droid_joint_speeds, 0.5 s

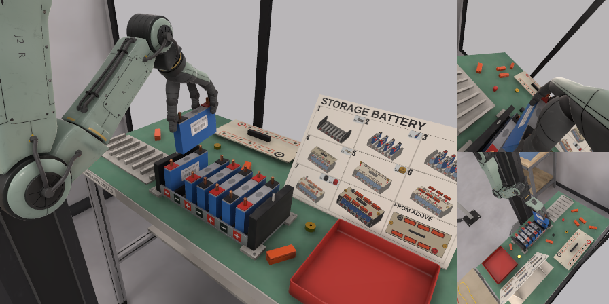R joints -69 -17 145 1 -88 -3, 185 325 1088, 4 3 -100, 32 95 4, 115, tips 20 -11 147, 28 99 152, 4 150 141, -16 120 146. Torso joints 821. Base. Camera 418 -408 1414, -15 86 -49, 98 18 2

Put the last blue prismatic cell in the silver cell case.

[0.13, -0.34, -0.23, -0.02, 0.58, 0.03, 0.12, 0.000, 0.000, 0.000, 0.000, 0.000, 0.000, 0.000, 0.000, 0.000, 0.000, 0.000, 0.000, 0.000, 0.000, 0.000, 0.000]
